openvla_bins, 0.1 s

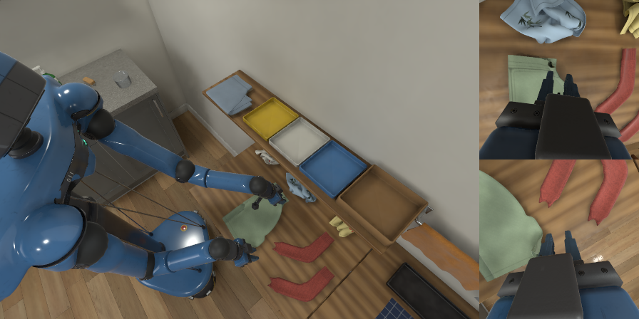R 59 400 989, 58 39 72, 28 73 -62, 24. L 195 186 1113, 54 36 76, 39 69 -61, 24. Base. Camera 1138, -9 -54 -84

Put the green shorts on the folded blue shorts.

129 127 128 127 124 124 76 126 128 128 130 128 132 76 128 128 128
